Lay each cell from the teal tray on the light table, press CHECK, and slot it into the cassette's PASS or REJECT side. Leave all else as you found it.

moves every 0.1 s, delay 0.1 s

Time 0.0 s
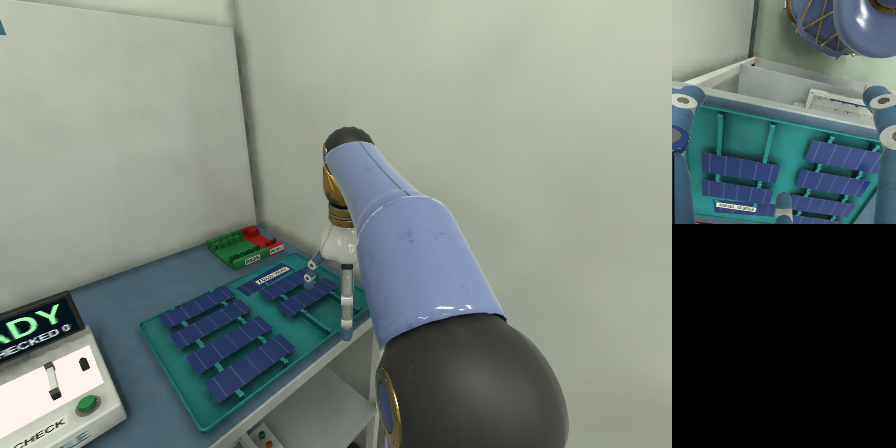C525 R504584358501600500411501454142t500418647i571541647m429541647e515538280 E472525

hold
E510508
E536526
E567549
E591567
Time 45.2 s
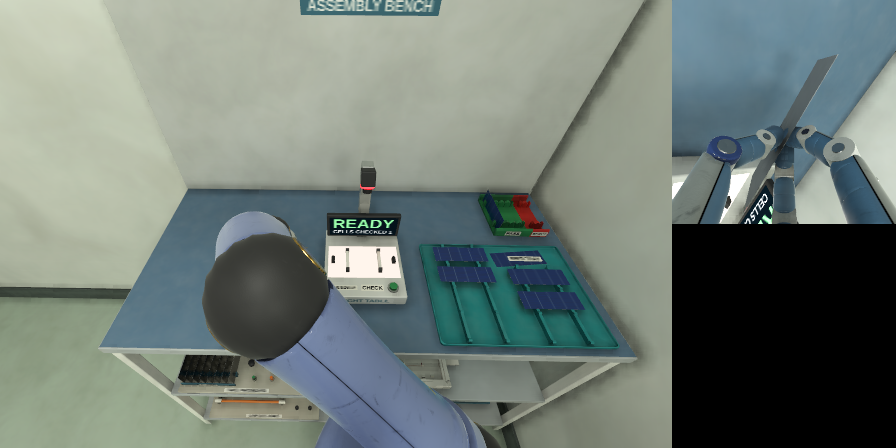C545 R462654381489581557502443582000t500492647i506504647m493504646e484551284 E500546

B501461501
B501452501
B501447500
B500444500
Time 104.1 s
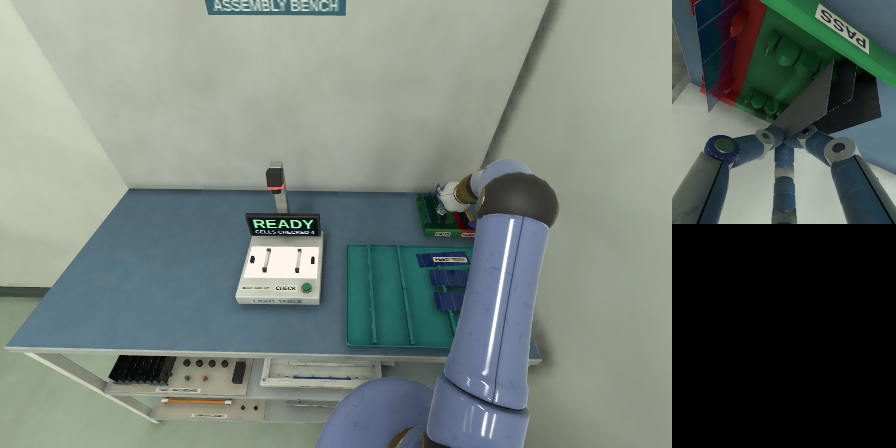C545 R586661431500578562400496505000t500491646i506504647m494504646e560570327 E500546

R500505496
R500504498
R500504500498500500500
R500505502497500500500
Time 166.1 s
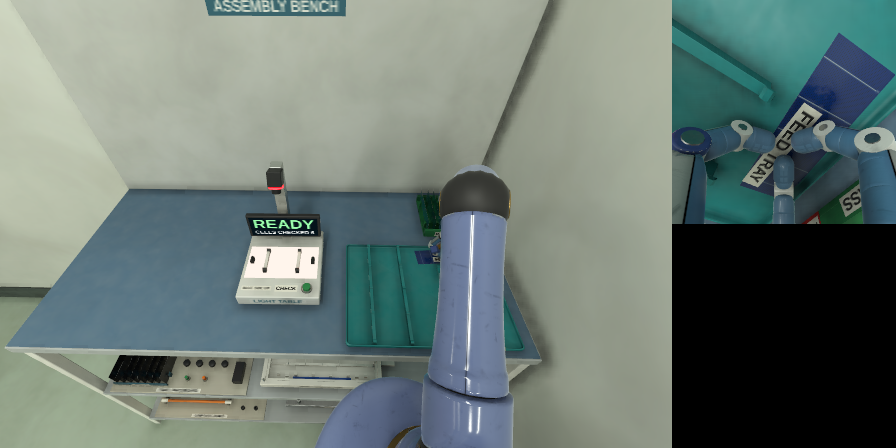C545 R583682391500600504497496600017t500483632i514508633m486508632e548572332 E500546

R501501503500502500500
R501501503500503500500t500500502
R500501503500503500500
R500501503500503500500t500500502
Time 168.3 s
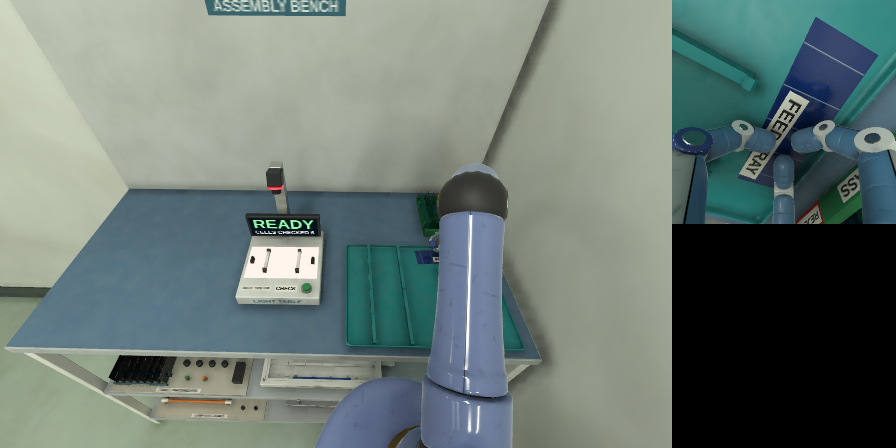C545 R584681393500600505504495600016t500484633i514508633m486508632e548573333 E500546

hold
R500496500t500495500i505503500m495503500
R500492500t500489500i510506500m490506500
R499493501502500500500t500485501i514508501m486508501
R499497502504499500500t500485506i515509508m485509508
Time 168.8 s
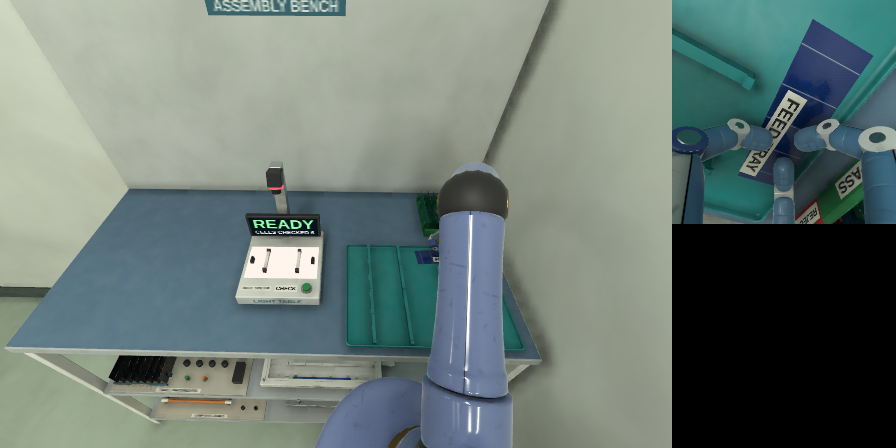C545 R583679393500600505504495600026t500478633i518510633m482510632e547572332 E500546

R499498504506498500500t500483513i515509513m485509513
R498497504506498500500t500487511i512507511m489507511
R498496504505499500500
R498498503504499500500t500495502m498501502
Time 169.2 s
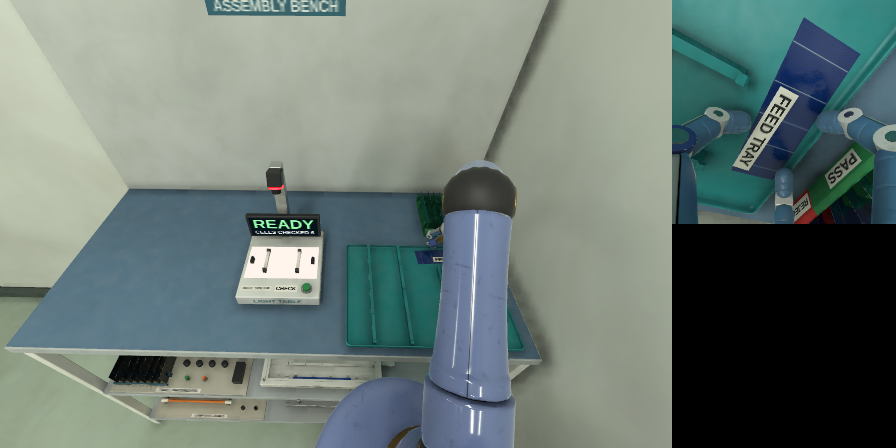C545 R583678395500599513502487599069t500458644i537521645m463521644e548569330 E500546

R498500502503499500500t500497500
Rt500498499
hold
Rt500498500
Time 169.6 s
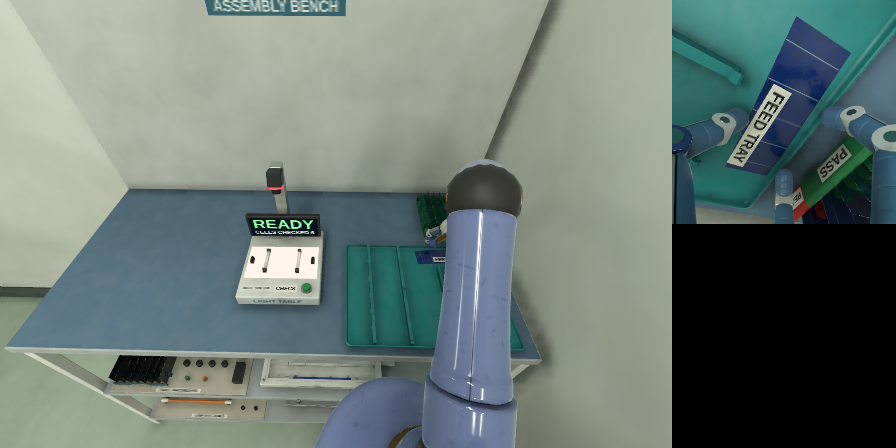C545 R582677396500599517501483599073t500457645i539523646m461523646e548567329 E500546

hold
Rt500498501
hold
R500501501t500497501
R500501502t500497501
R500501503
R500501503t500498501
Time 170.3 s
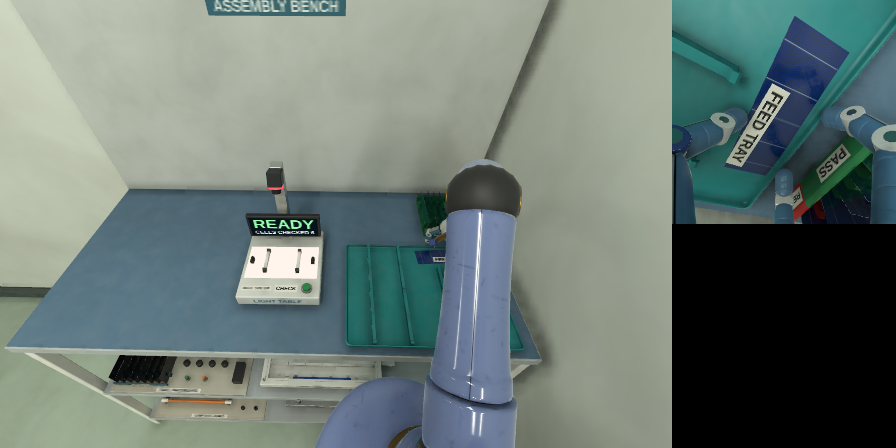C545 R582677396500599516501484599074t500455646i539523646m461523646e548567329 E500546

R500501504t500499501
R500501504
R500500504t500501501
R500500504
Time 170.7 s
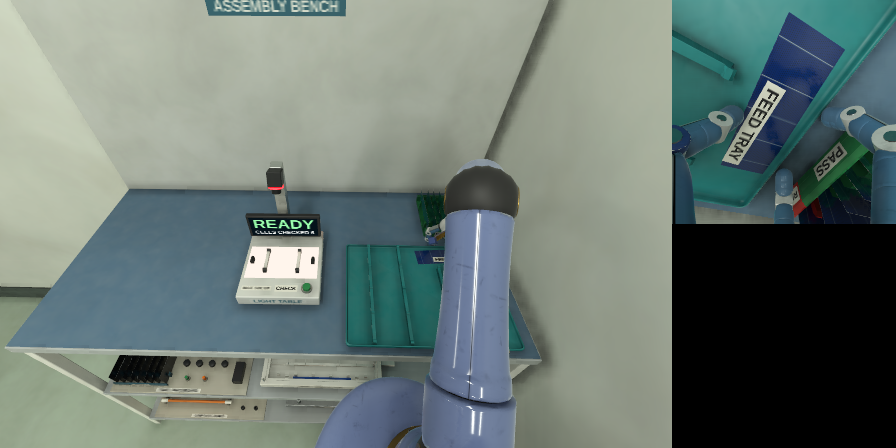C545 R583677397500599516501484599077t500452647i539523646m461523646e548568330 E500546

R500501504t500503500
R500501503t500504500
R500500503
R500500503t500503500
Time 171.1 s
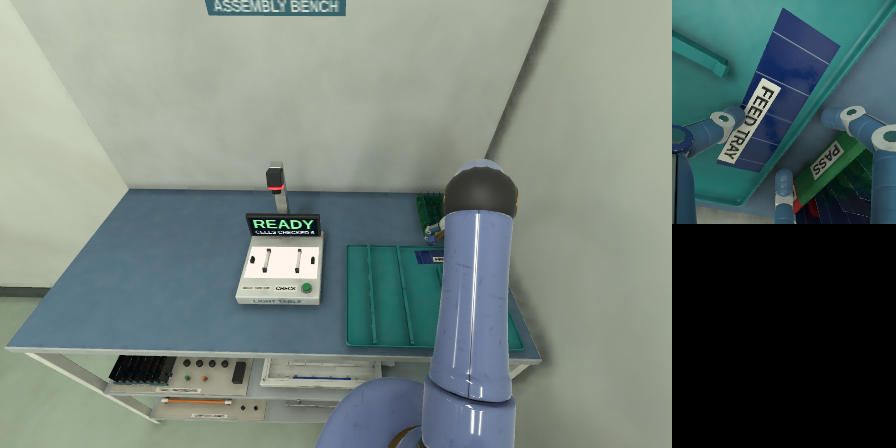C545 R583677398500599516501484599075t500454647i539523646m461523646e548569330 E500546

hold
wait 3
R500501500t500500499
hold
R500500501
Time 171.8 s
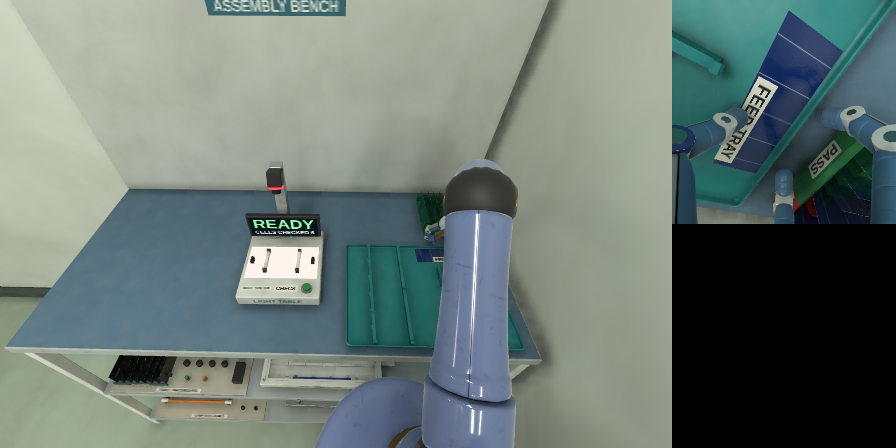C545 R583677399500599517501483599074t500456647i539523646m461523646e548569330 E500546

R500500502t500499500
R500501502501501501500
hold
R500501502500501500500
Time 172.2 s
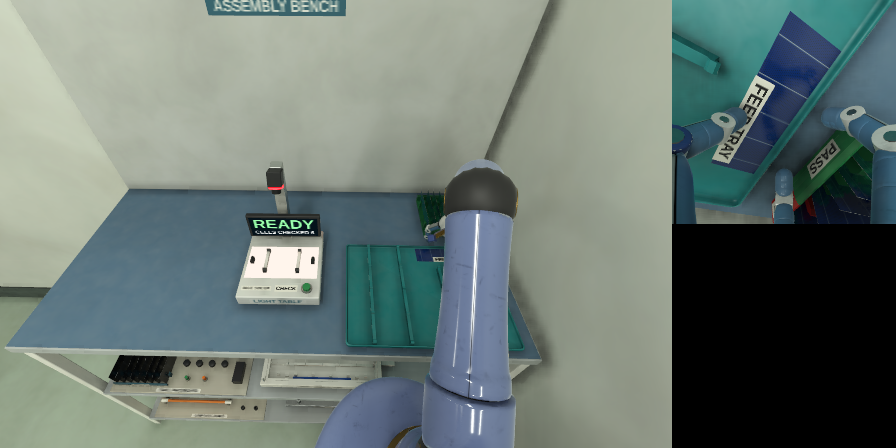C545 R583677400500599517502483599074t500455646i539523646m461523646e549569331 E500546

R500501502
R500501502501501500500
hold
R500500501t500501501
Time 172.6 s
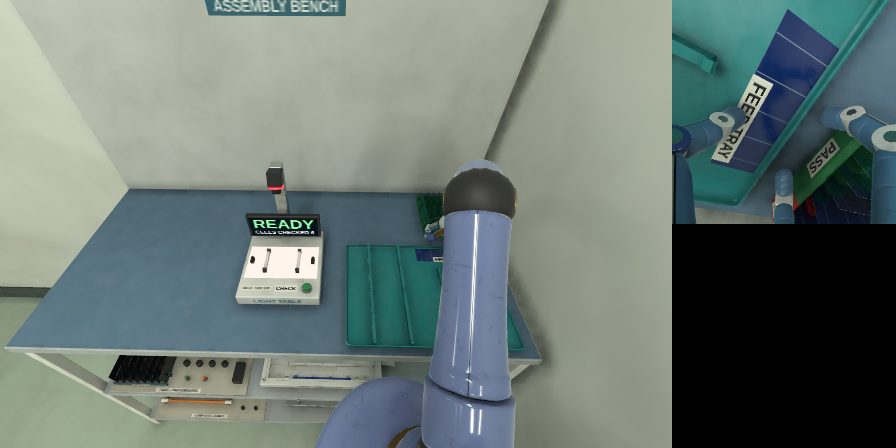C545 R583677400500599517503483599075t500454646i539523646m461523646e548570331 E500546

Rt500502501
R500501501
hold
Rt500503500
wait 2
R500501502
R500500502
R500499502t500504499
R500498502
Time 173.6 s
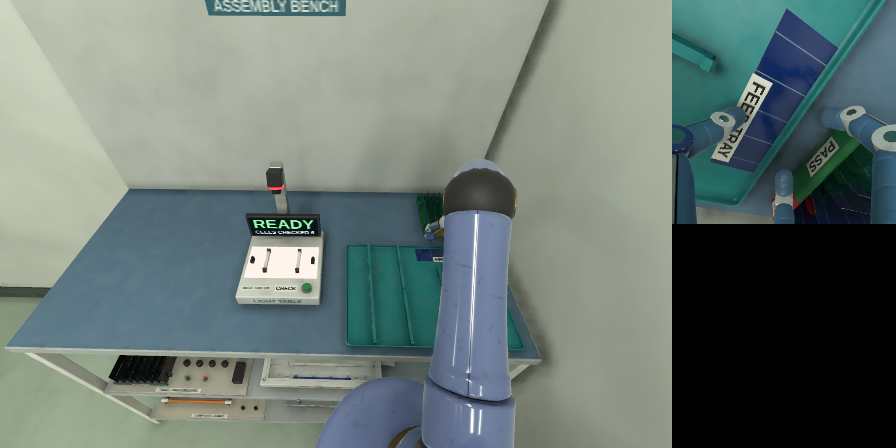C545 R583676400500599517503483599075t500454647i539523646m461523646e548570331 E500546

R500497502
R500495501
R500495501
R500495501t500504499
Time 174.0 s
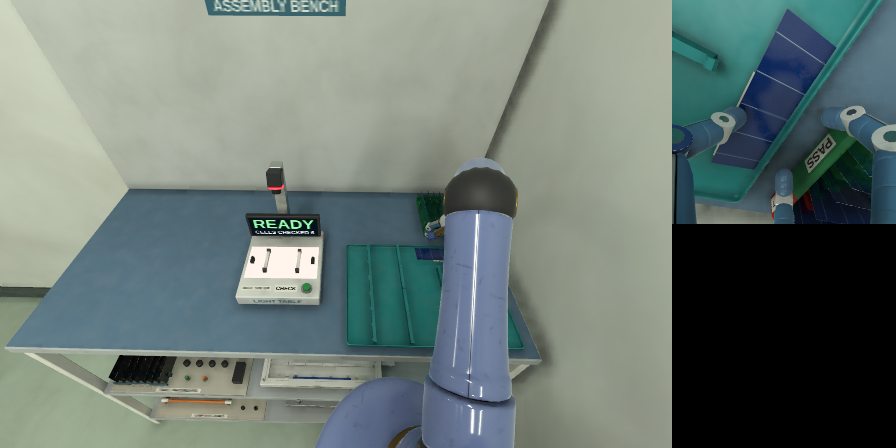C545 R583675400500598517503483598075t500454647i539523646m461523646e548569330 E500546

hold
Rt500504500
Rt500504500
hold
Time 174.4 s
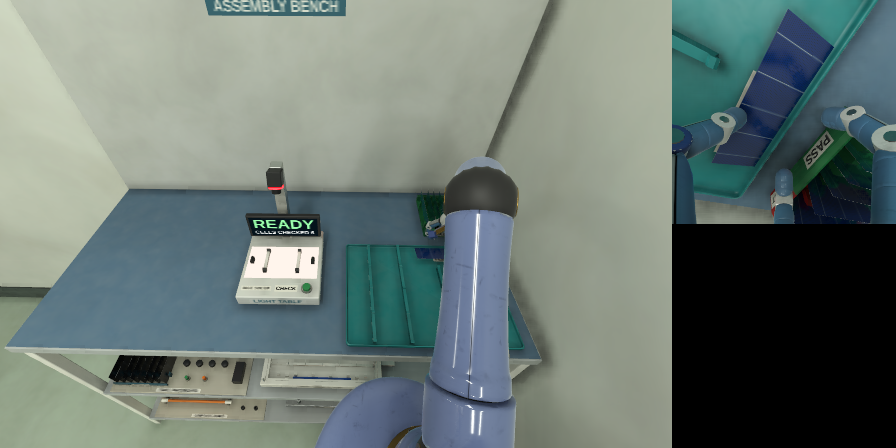C545 R583674400500598517503483598075t500455646i539523646m461523646e548569330 E500546

hold
R500498502501501500500
R500496503
R500494503502501500500t500503500
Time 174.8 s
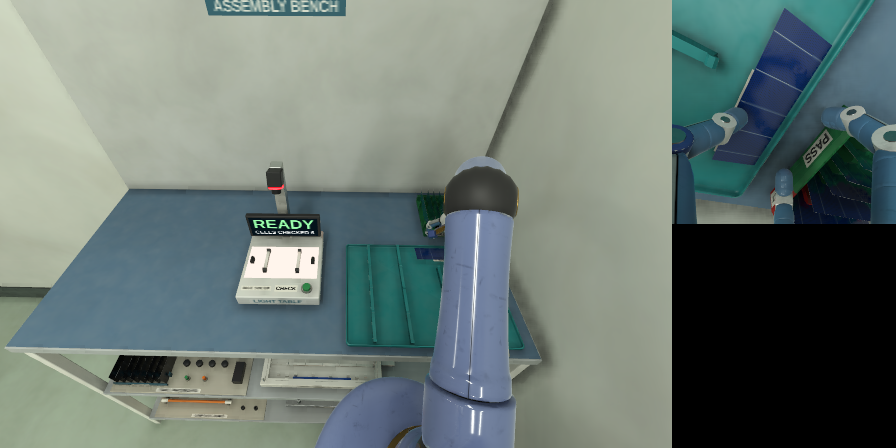C545 R583674401500598518504482598073t500457646i539523646m461523646e548569330 E500546

R500493502503500500500t500498500
R500491501504500500500t500497500
R500491502505500500500
R501491502505500500500
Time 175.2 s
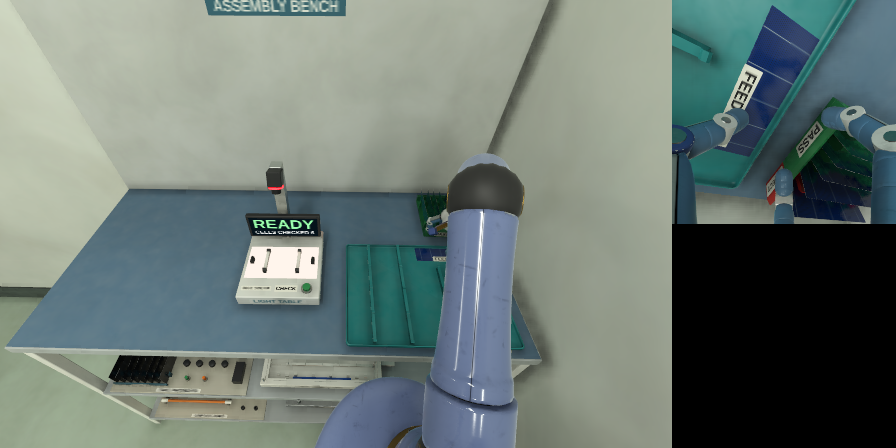C545 R583670402500597523504477597074t500456646i539523646m461523646e548566328 E500546

R501491502505500499500
R500492503504500500500
R500493504503500500500
R501495504502500500500
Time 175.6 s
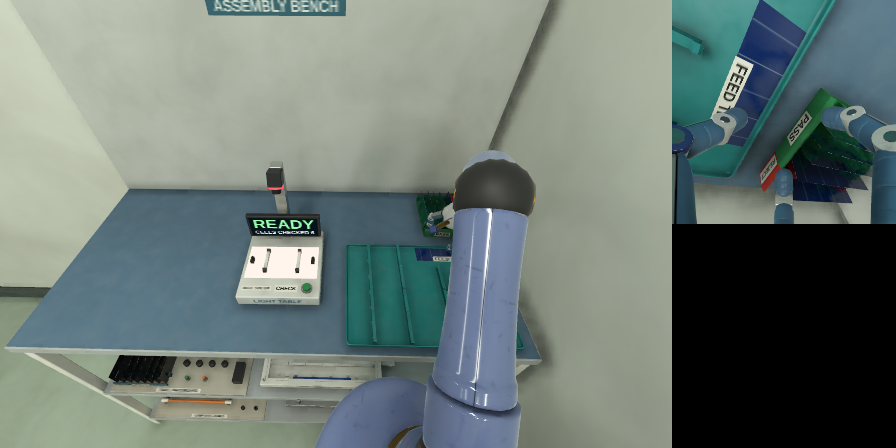C545 R583667403501596529504471596074t500456646i539523646m461523646e549563326 E500546

R500496504502500500500
R500497503
hold
R500499501
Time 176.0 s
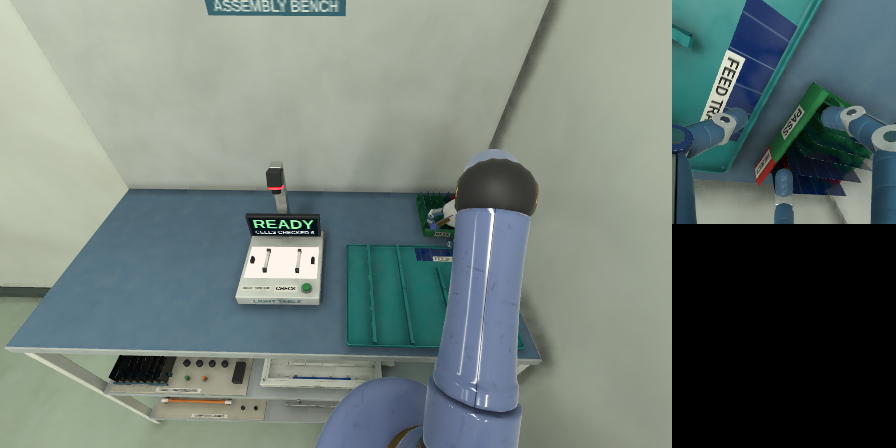C545 R583665405501595531504469595074t500456646i539523646m461523646e549562325 E500546

hold
R500500500
hold
R500500499499500500500
R499501493496500500500
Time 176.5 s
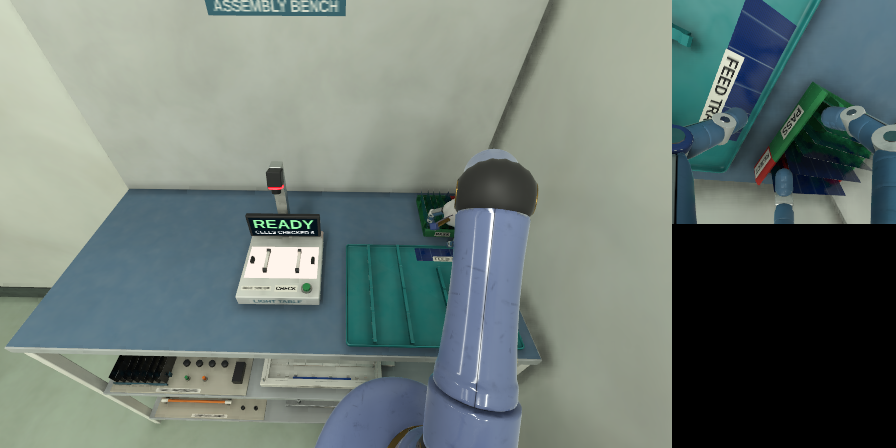C545 R583665405501595531504469595074t500456646i539523646m461523646e549562325 E500546

R497503487493500500500
R496505481489500500500
R496506478487500501500
R496505481488500501500
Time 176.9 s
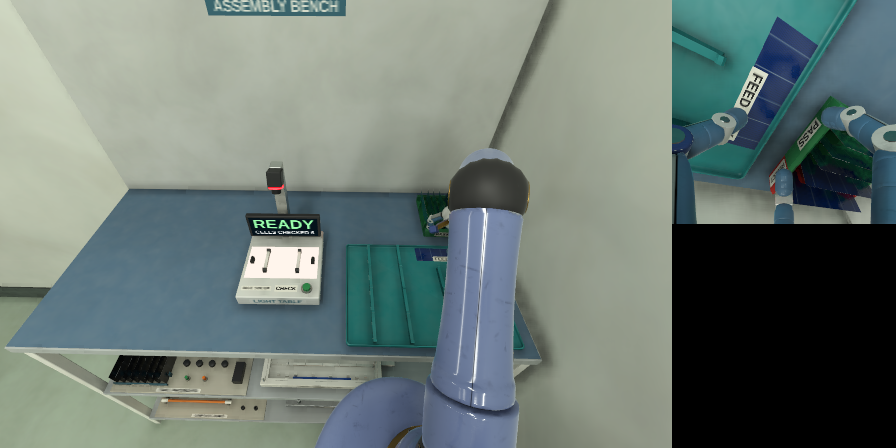C545 R582667398501598519504481598074t500456646i539523646m461523646e547563326 E500546

R497504485490500500500
R499502492
hold
R500500499
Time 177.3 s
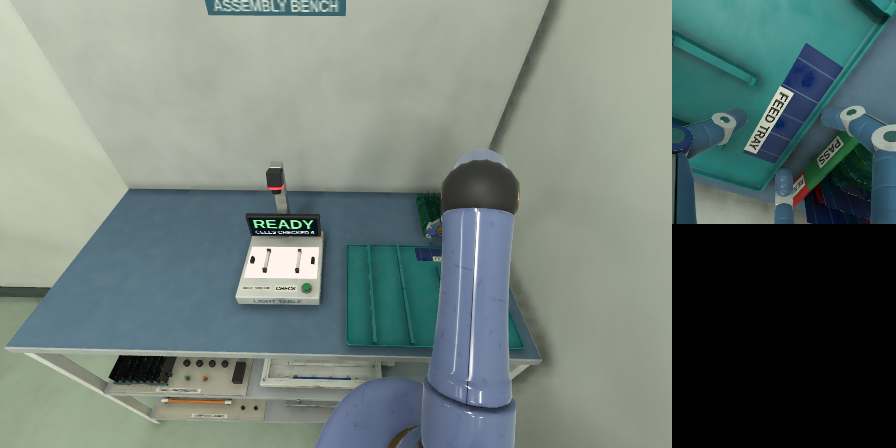C545 R581668393500600508504492600074t500456646i539523646m461523646e545564327 E500546

hold
R500500500t500499500
Rt500494502i504503502m495503502
Rt500483503i515509503m485509503
Rt500473502i524514501m475514501
Rt500471498i525515498m474515498
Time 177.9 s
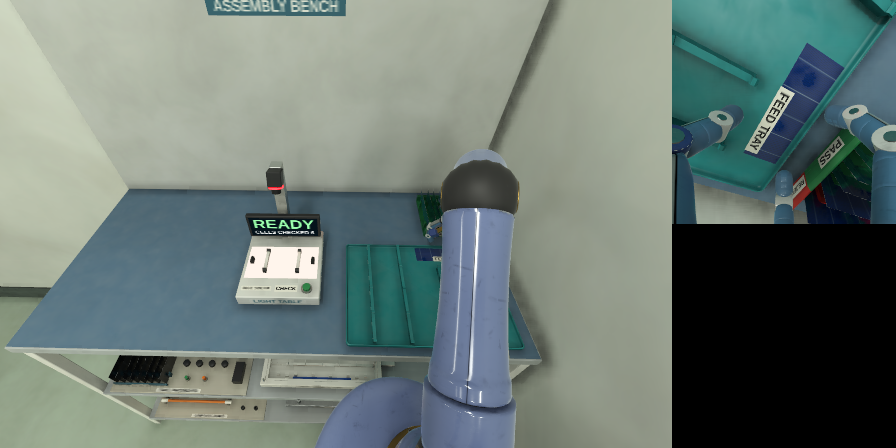C545 R581668393500600508504492600088t500448648i545526648m455526649e545564327 E500546

Ri517510497
Rt500490498i509505498
hold
hold
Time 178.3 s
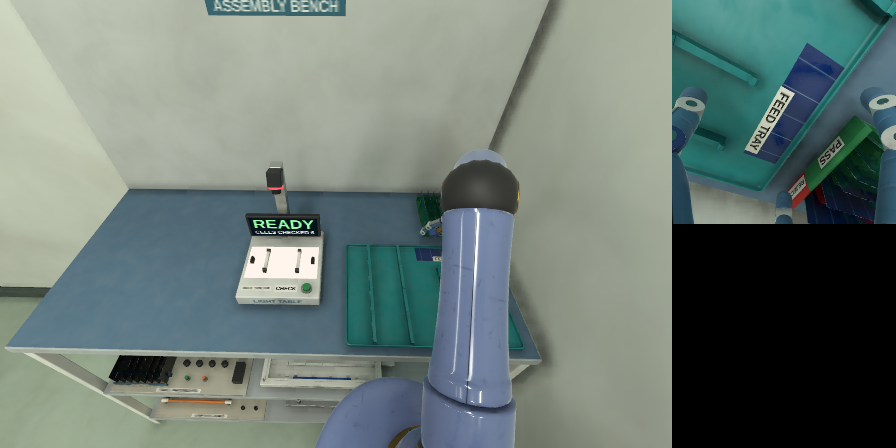C545 R581668393500600508504492600142t500419647i570541647m430540647e545564327 E500546

Rt500506500i497498500m502499500
Rt500513500i492495500m507496500
Ri490494500m510494500
Rt500509500i490494500m509494500
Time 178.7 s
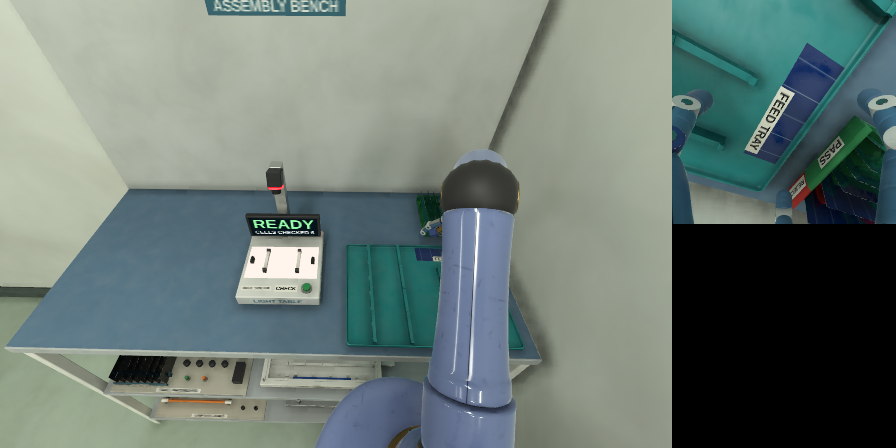C545 R581668393500600508504492600133t500427647i565537647m435538647e545564327 E500546

Rt500506500i490494500m509495500
Rt500505500i490494500m509495500
Rt500504500i490494500m509495500
Rt500506500i490494500m509495500
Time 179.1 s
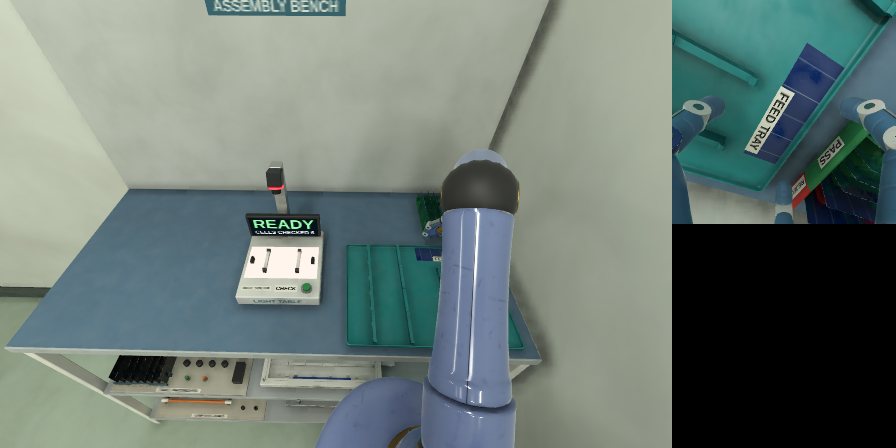C545 R581668393500600508504492600108t500436647i552530647m446531647e545564327 E500546

Rt500507500i490494500m510495500
Rt500508500i490494500m510495500
Rt500508500i490494500m510494500
Rt500508500i490494500m510494500
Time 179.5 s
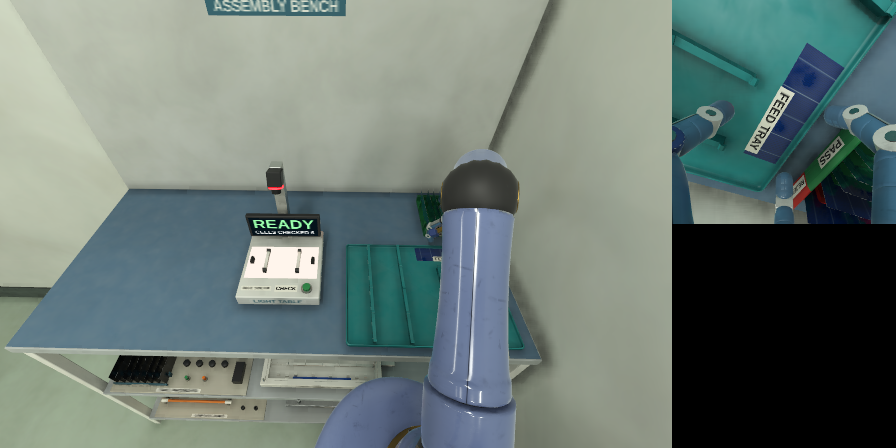C545 R581668393500600508504492600085t500445647i540523647m458525647e545564327 E500546

Rt500508500i489494500m510494500
Rt500509500i489494500m511494500
Rt500512500i489494500m511493500
Rt500512500i490494500m511493500
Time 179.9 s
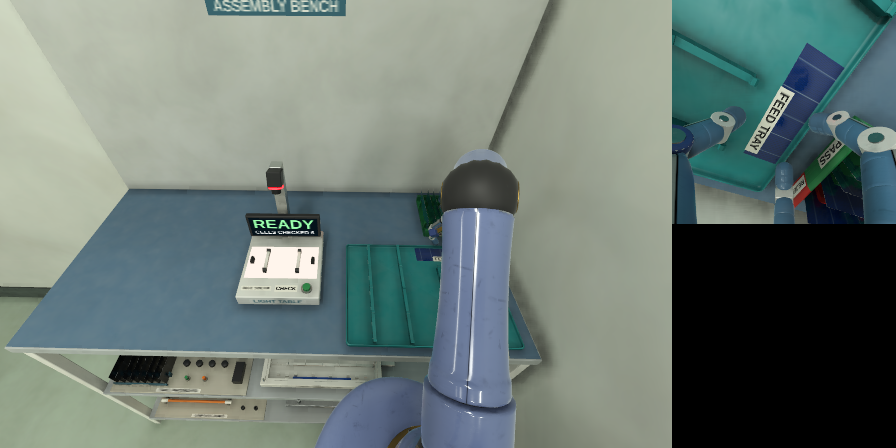C545 R581668393500600508504492600058t500455647i528516647m470518647e545564327 E500546

Rt500513499i495497499m505497499
Rt500513499i496498499m506497499
Rt500510500i499499500m502499500
Rt500502499i494497498m506496498
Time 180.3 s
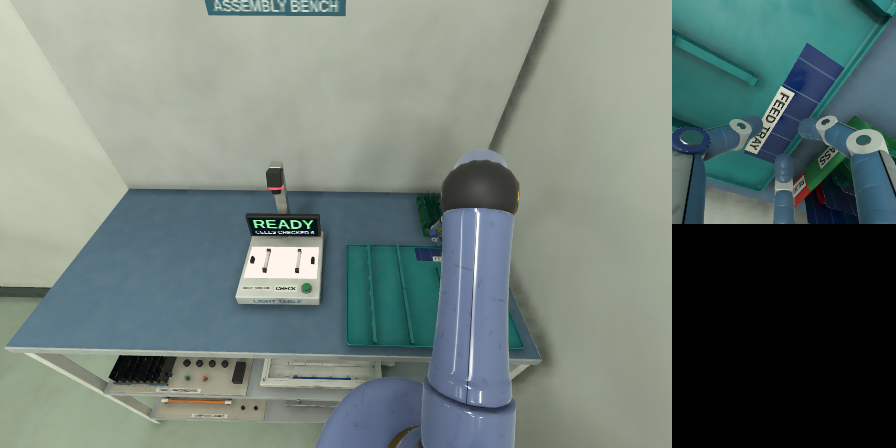C545 R581668393500600508504492600035t500472646i520512646m479512646e545564327 E500546

Rt500501500i499500500m501499500
Rt500501500
Rt500505499i497498499m503498499
Rt500501500i501500500m500500501
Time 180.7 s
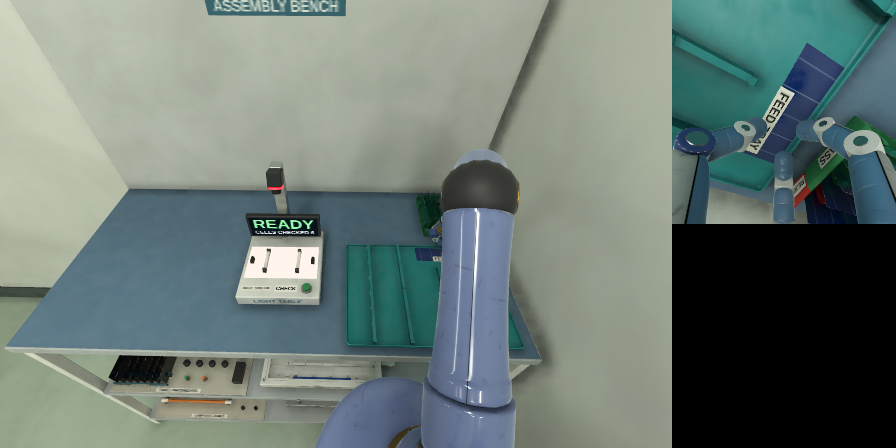C545 R581668393500600508504492600030t500475646i518511646m481511646e545564327 E500546

Ri500499500m501500500
Rt500503499i496498498m504498498
Rt500499500i501501501m500501500
Rt500503499i497499499m503498499
R500500499t500503499i496498498m504497498
R500501499t500504499
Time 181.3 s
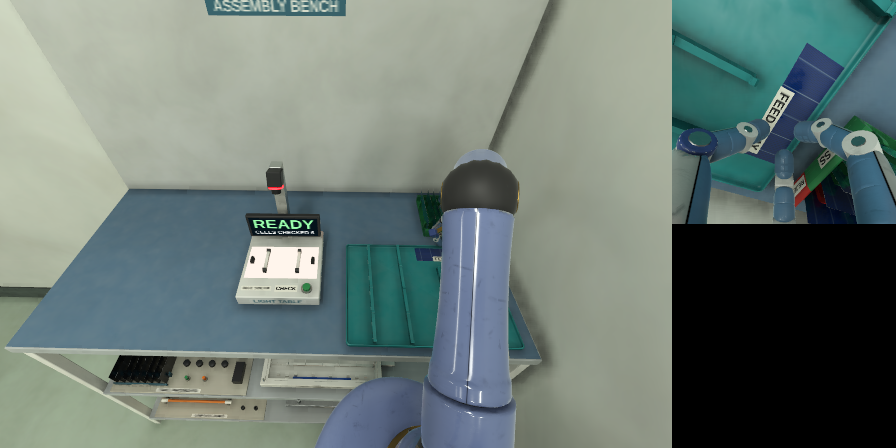C545 R581668393500600508504492600025t500477646i516510646m484510646e545564327 E500546

R500502500t500499502i504502502m496503502
R500502500t500498502m494504503
R500503500
R501504500
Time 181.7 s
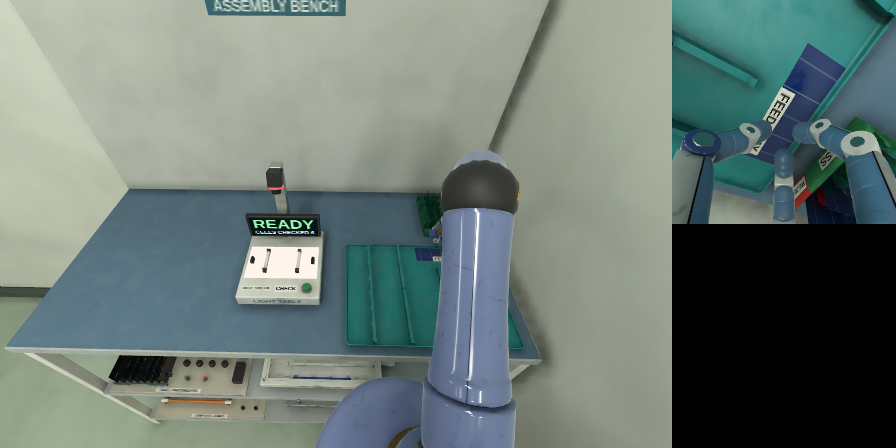C545 R581669393500600508504492600024t500478647i517510646m483510646e545564327 E500546

R501504500
R500505500
R499506500
R500507501
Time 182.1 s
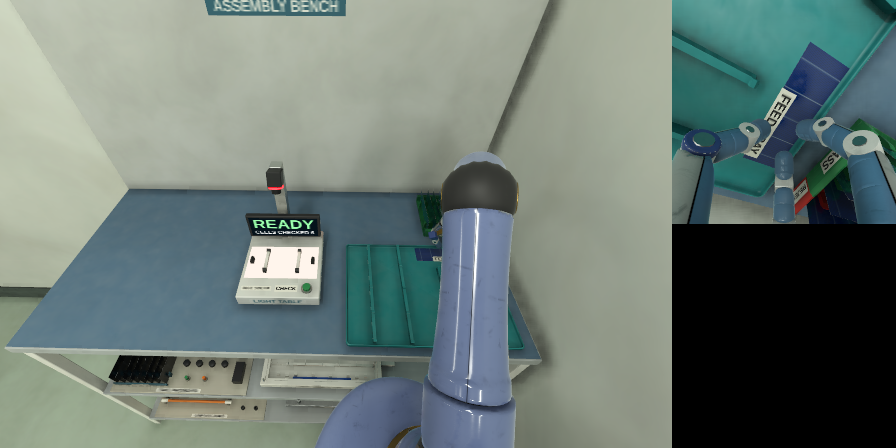C545 R581671393500600508504492600028t500478647i518511646m481511647e546565328 E500546

R500507501
R500507500
R500507500
R500507500
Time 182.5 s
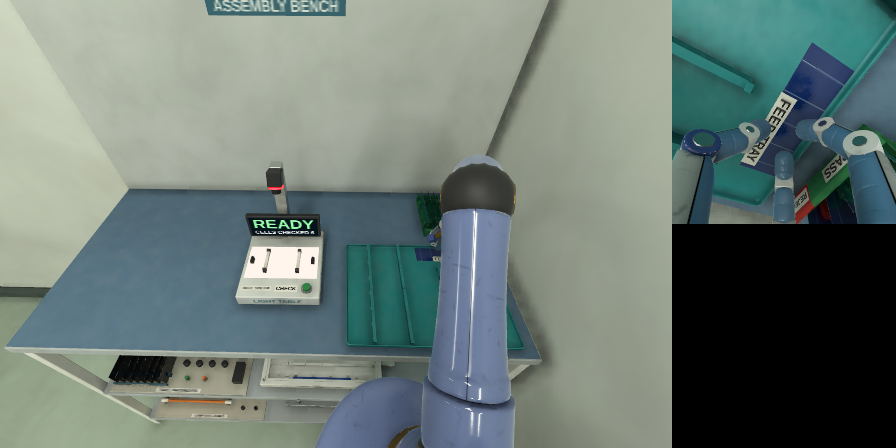C545 R581674393500600508504492600028t500478647i518511646m481511647e546567329 E500546

R500505500
R500504500
R500503499
hold
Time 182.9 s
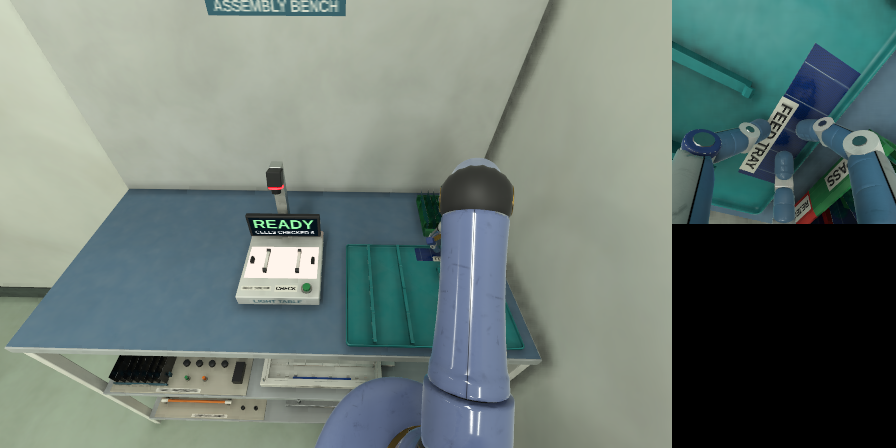C545 R581677393500600508504492600028t500478647i518511646m481511647e547568330 E500546

hold
R500500500499500500500
hold
hold
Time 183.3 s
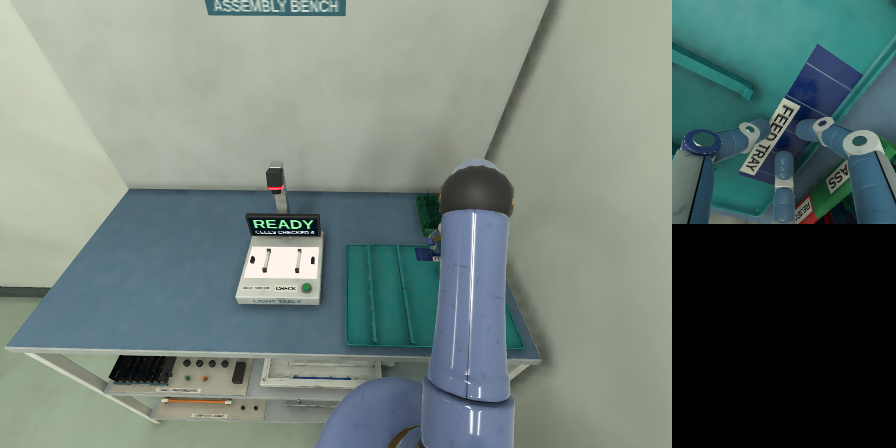C545 R581677393500600508504492600028t500478647i518511646m481511647e547569330 E500546

hold
hold
R501501500
hold
R500502500
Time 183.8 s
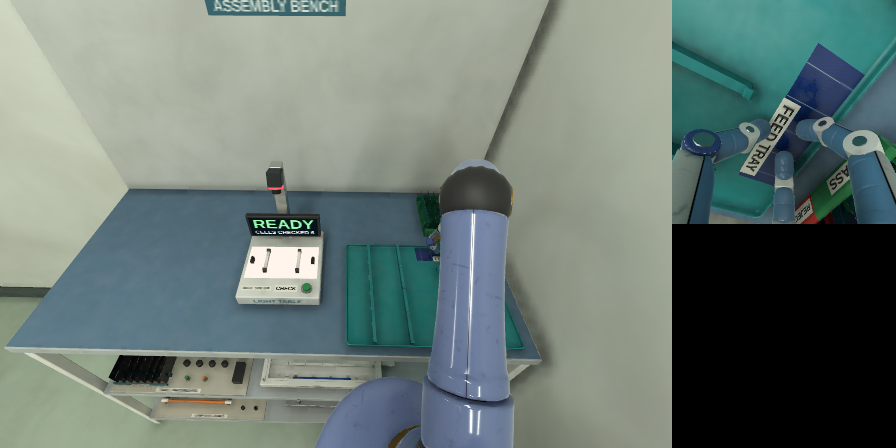C545 R581678393500600507504493600028t500478647i518511646m481511647e547569330 E500546

R500502500
R500503500
R500500500
hold
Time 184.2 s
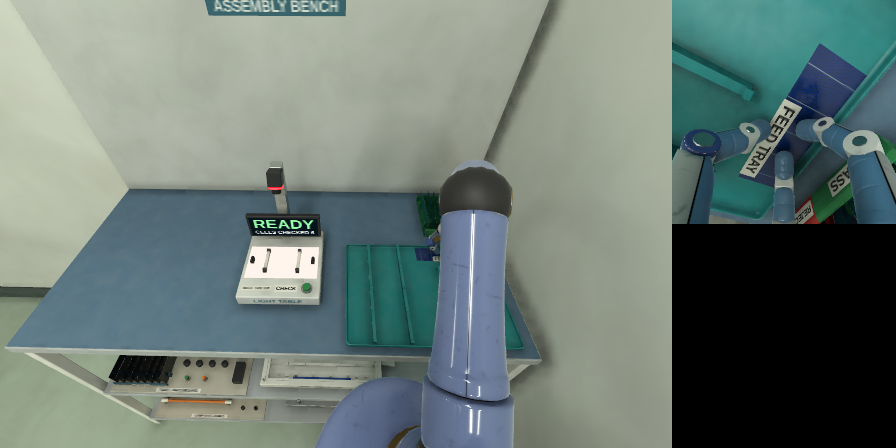C545 R581678393500600507504493600027t500478646i518511646m481511647e547569331 E500546

hold
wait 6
R500501501
R500501502
R500501503
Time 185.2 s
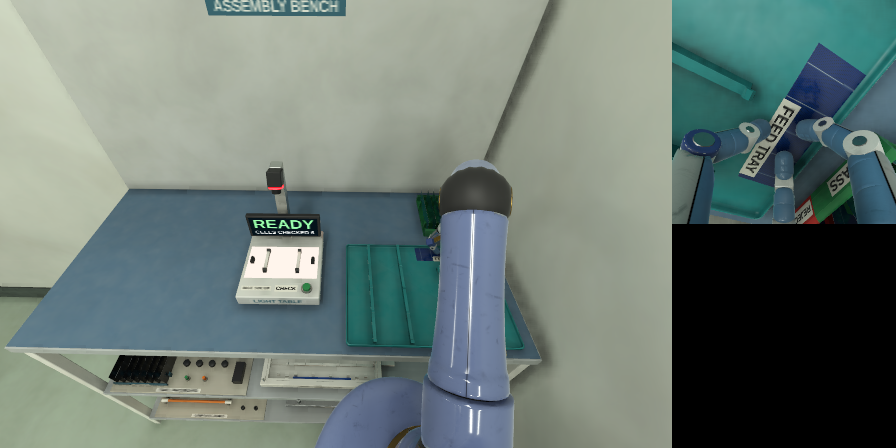C545 R581678393500600507504493600028t500478647i518511646m481511647e547569331 E500546

R500501503
R500501503
R500501503
hold
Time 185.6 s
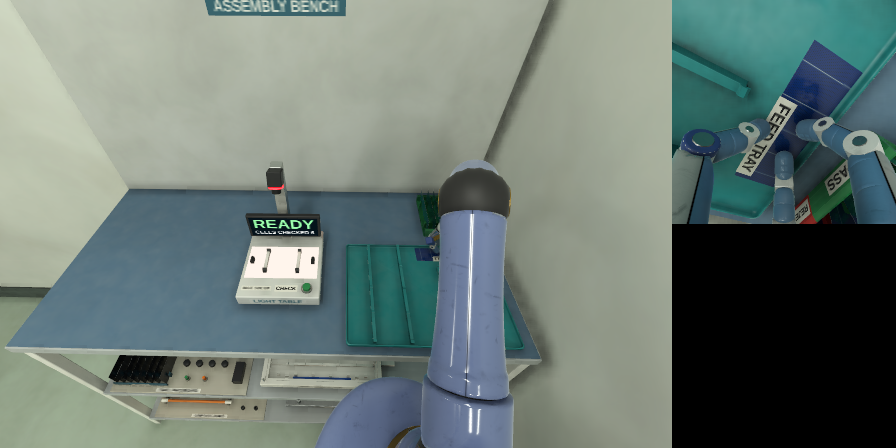C545 R581678394500600507504493600028t500477647i518511646m481511647e547570331 E500546

R500501502
Rt500501499
R500500502
hold
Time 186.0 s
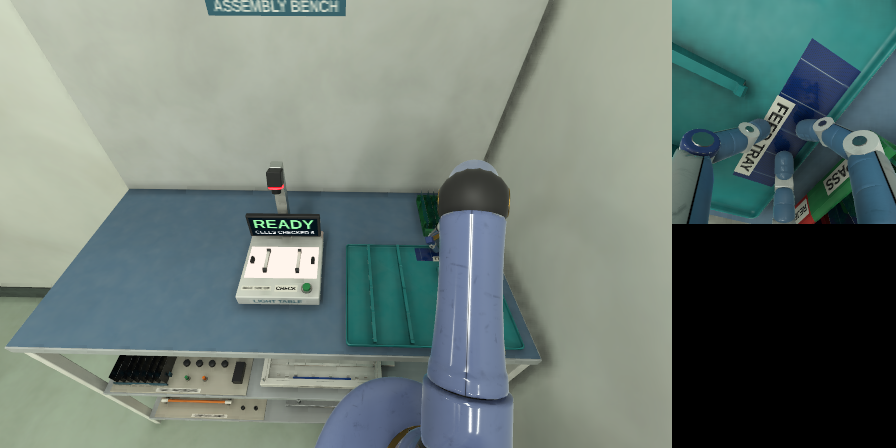C545 R581678395500600507504493600028t500478646i518511646m481511647e547571332 E500546

hold
Rt500502500
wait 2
R500501500t500503500
hold
R500500501
R500499502t500502499
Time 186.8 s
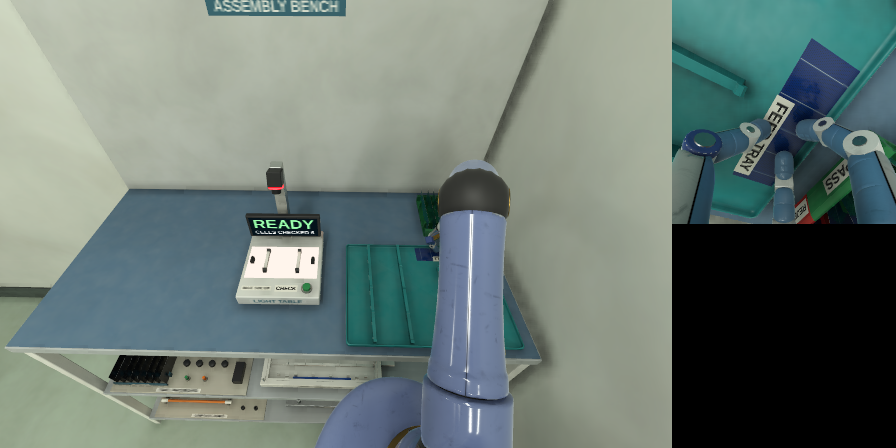C545 R581678395500600507504493600027t500478647i518511646m481511647e547571332 E500546

hold
R500498501t500501499
R500497500t500499500
R500497500
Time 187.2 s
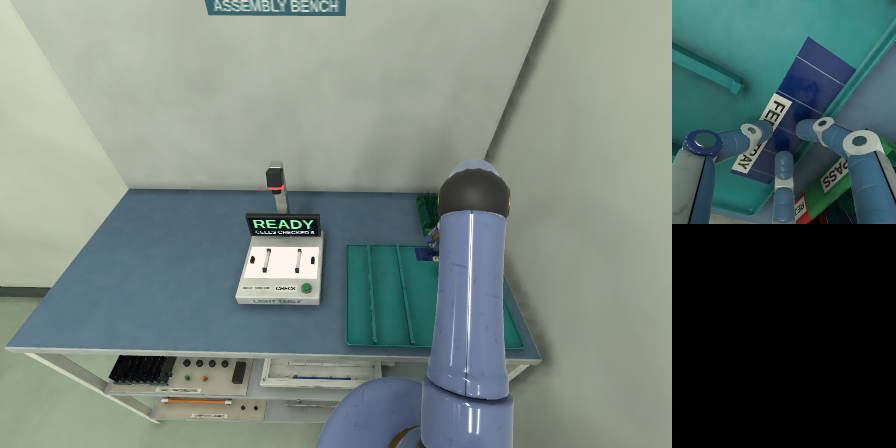C545 R581677395500600507504493600026t500480646i518511646m481511647e547571331 E500546

R500498500
R500498500t500499500
hold
hold
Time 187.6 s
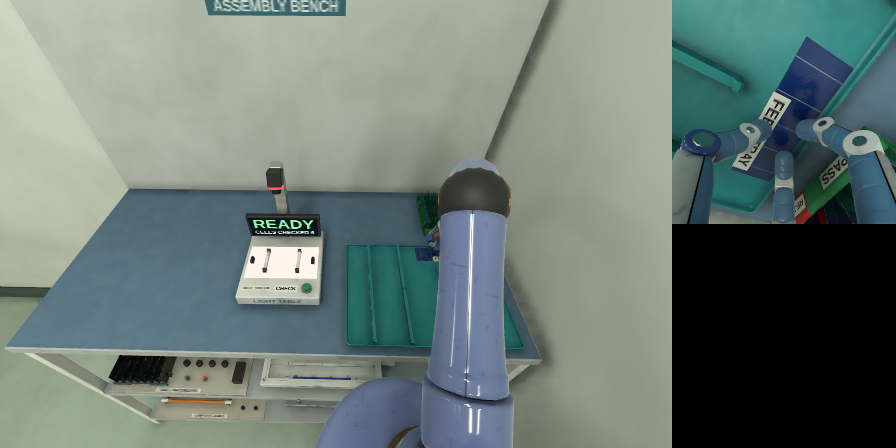C545 R581676395500600507504493600027t500478646i518511646m481511647e547570331 E500546

R500497500t500499500i502501500m499501500
R500494501t500493500i507504500m494503500
R500495502t500488500i511506500m489506500
R500499502t500484500i514508500m486508500
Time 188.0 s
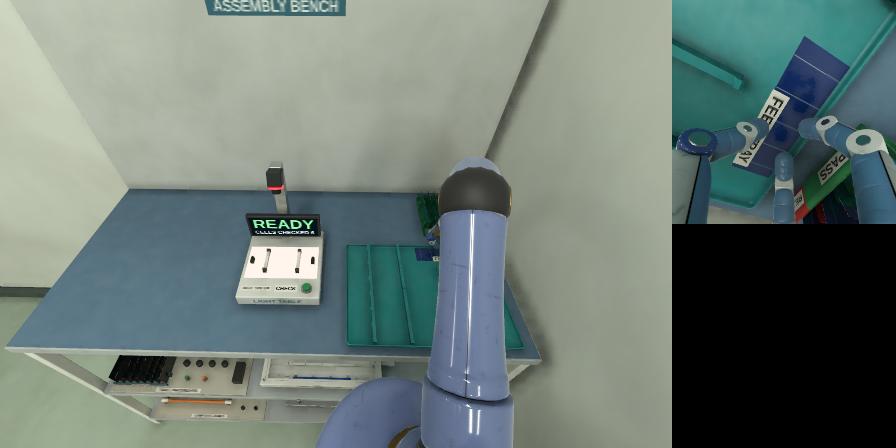C545 R581675396500600508504492600036t500474646i522513646m478513647e547569331 E500546

R500501503499500500500t500483500i515509500m484509500
R500500504t500488500i511507500
R500499505499500500500i507504500
R500499504
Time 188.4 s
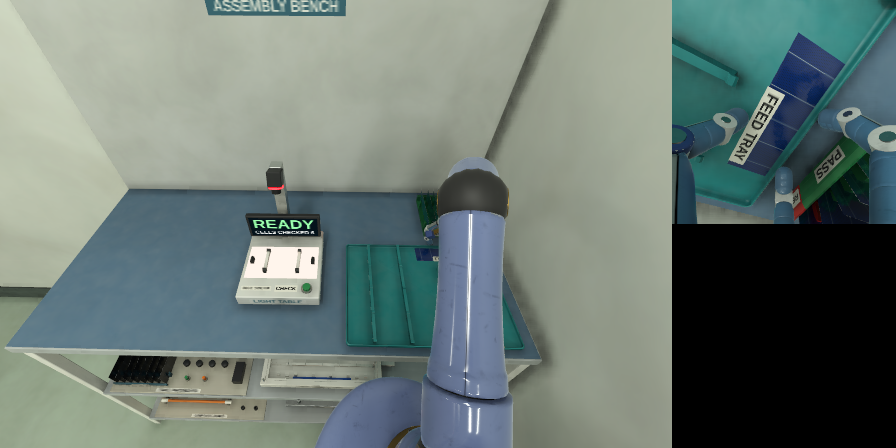C545 R581675397500600506504494600072t500455646i538522647m462522647e547571332 E500546

R500500504
R500500504499500500500
hold
R500500502
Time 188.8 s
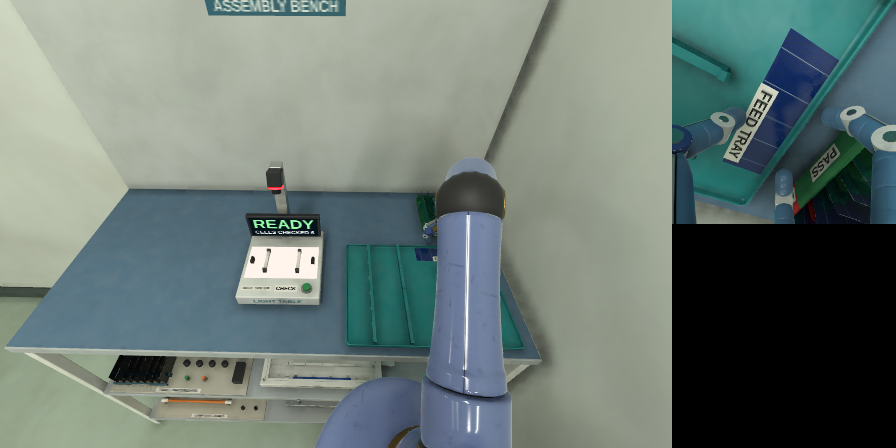C545 R581675399500600505504495600075t500454646i540523647m460523647e547573333 E500546

R500502501
R500505500
R500505500
R500504500
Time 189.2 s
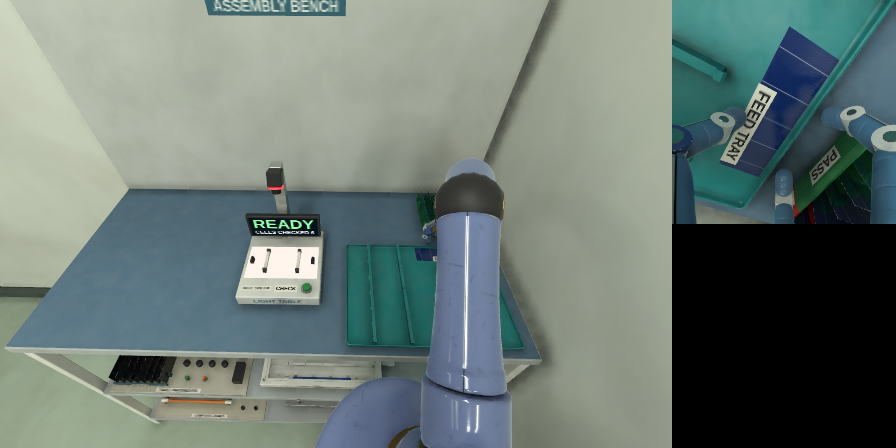C545 R581676399500600505504495600075t500454646i540523647m460523647e547574333 E500546

hold
hold
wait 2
R501501500
R501502500
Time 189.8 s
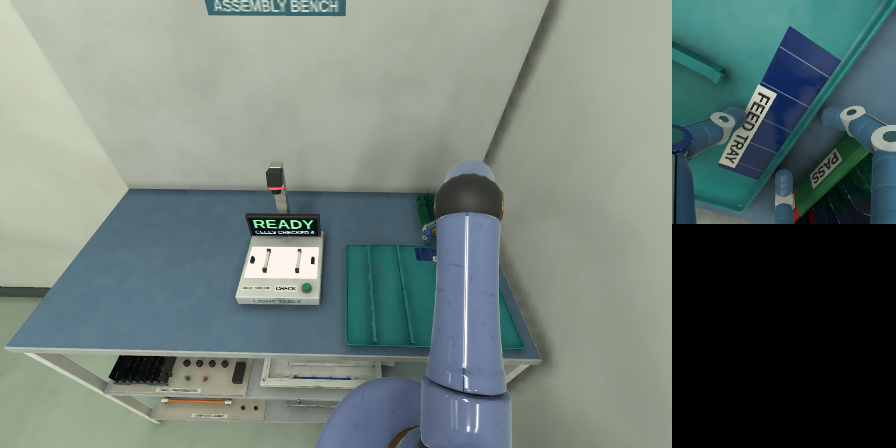C545 R581677399500600505504495600075t500454646i540523647m460523647e547574334 E500546

R500502500
R500502500
R500502499
R500502499
